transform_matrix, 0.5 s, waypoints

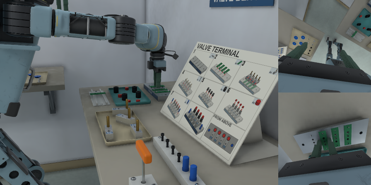R 643 -117 41, 0 0 -100, -26 -97 0, 21. L 330 279 391, 0 0 -100, 0 -100 0, 110. Base. Camera -84 -1206 381, 48 83 -28, 87 -50 -1
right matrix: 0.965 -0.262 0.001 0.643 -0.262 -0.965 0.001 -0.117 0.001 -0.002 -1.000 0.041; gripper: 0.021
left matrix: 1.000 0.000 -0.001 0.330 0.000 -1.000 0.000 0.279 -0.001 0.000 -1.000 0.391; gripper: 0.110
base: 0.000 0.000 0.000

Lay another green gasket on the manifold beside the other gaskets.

right matrix: 0.967 -0.255 -0.004 0.642 -0.255 -0.967 -0.004 -0.117 -0.003 0.005 -1.000 0.036; gripper: 0.036
base: 0.000 0.000 0.001
